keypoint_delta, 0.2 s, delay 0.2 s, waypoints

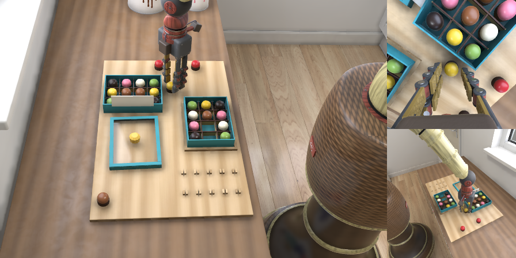R -1 893 1014, 0 100 0, -70 0 71, 38. Base. Camera 1722, 5 74 67, 100 -7 0

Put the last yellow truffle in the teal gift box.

R500500500490500509509500491 B500500500
